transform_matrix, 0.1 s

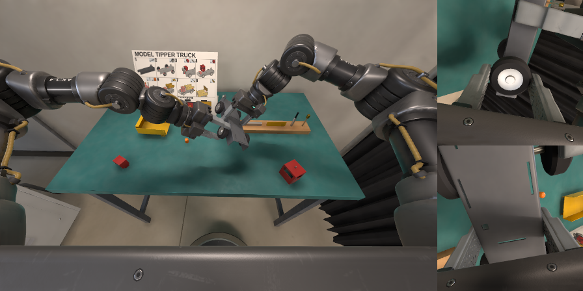R 545 -50 146, -8 57 -82, -12 81 57, 70. L 466 -8 180, 11 -81 -58, 7 -57 82, 49. Base. Head 0 52. Camera 126 0 537, 62 0 -79, 0 -100 0
right matrix: -0.990 -0.115 -0.076 0.545 -0.138 0.812 0.568 -0.050 -0.004 0.573 -0.820 0.146; gripper: 0.070
left matrix: 0.991 0.074 0.114 0.466 0.136 -0.573 -0.808 -0.008 0.005 0.816 -0.578 0.180; gripper: 0.049
base: 0.000 0.000 0.000
head: 0.002 0.906

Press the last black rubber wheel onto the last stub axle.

right matrix: -0.991 -0.114 -0.075 0.545 -0.137 0.811 0.568 -0.050 -0.004 0.573 -0.819 0.147; gripper: 0.060
left matrix: 0.991 0.075 0.114 0.467 0.136 -0.571 -0.809 -0.010 0.005 0.817 -0.576 0.179; gripper: 0.039
